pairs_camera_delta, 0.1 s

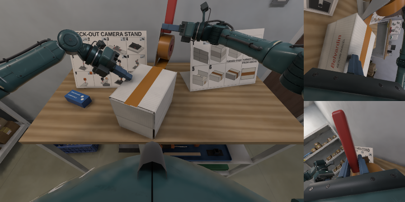R 60 -315 535, -92 -29 26, 37 -40 84, 22. L -92 -96 495, 76 40 52, 64 -28 -72, 0. Base. Head 0 48. Camera 1358, 0 -67 -74

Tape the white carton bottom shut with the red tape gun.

R: position x=-1 y=+2 z=+1 rotation rx=-1.0 ry=-0.5 rz=+0.3 grip=-22 | L: position x=+0 y=+2 z=+4 rotation rx=+0.1 ry=-0.4 rz=+0.1 | base forward=+0 left=+0 turn_left=+0.0
